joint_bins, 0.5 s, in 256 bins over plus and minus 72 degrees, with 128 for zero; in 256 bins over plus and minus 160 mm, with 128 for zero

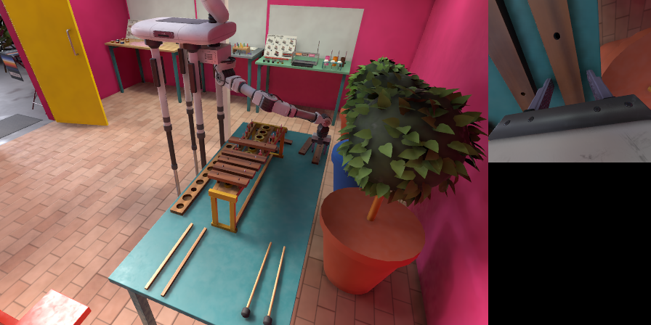R joints 27 79 -103 52 -91 73 -63, 894 -7 16, 1 0 -100, 100 -1 1, 64. Torso joints 660. Base. Camera 946 -1520 933, -29 76 -58, 93 36 1

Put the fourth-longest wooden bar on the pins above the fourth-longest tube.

128 128 128 127 128 128 128 72 128 128 128 128
